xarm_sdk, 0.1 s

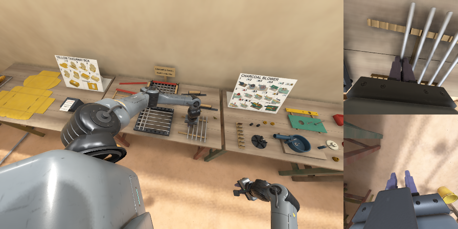R 554 -129 875, 0 -1 -100, 0 -100 1, 24. L 470 375 846, 0 0 -100, 82 -57 0, 9. Base. Head 68 60. Camera 185 62 1710, 19 46 -87, 93 -37 0
right.set_servo_cartesian([554.4, -129.3, 874.6, 179.7, -0.1, 0.0])
right.set_gripper_position(216)
left.set_servo_cartesian([470.2, 374.7, 846.5, -179.7, -0.2, 55.1])
left.set_gripper_position(82)
base.move(0.0, 0.0, 0.0)
head.move(68.0, 60.1)

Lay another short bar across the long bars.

right.set_servo_cartesian([554.4, -129.2, 874.6, 179.7, -0.1, 0.0])
left.set_servo_cartesian([470.2, 374.7, 854.4, -179.7, -0.2, 55.1])
left.set_gripper_position(0)
